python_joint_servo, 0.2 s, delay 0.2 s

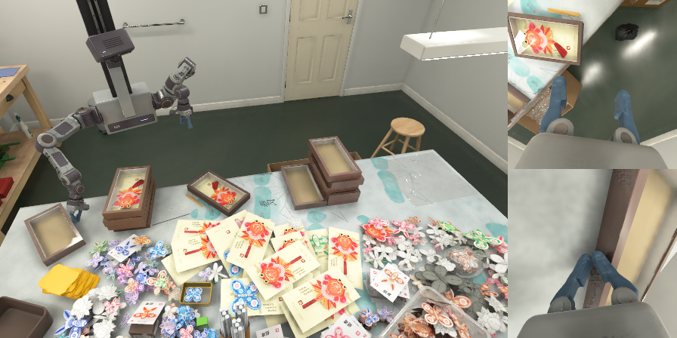R joints 98 53 44 88 45 23 79, 437 -429 747, 35 -35 -87, 62 -61 49, 0. L joints 164 39 40 109 70 -46 73, 355 252 1077, 14 -8 -99, -96 -26 -11, 72. Torso joints 420. Base. Camera 1745 -70 1971, -66 35 -66, 47 88 -1
right.servo_j([1.710, 0.928, 0.769, 1.531, 0.793, 0.400, 1.375])
right.gripper.move(0.000)
left.servo_j([2.857, 0.677, 0.705, 1.910, 1.220, -0.808, 1.275])
left.gripper.move(0.072)
torso.move(0.420)
base.move(0.000, 0.000, 0.000)

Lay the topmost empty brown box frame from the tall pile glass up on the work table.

right.servo_j([1.721, 0.937, 0.766, 1.525, 0.793, 0.392, 1.362])
right.gripper.move(0.001)
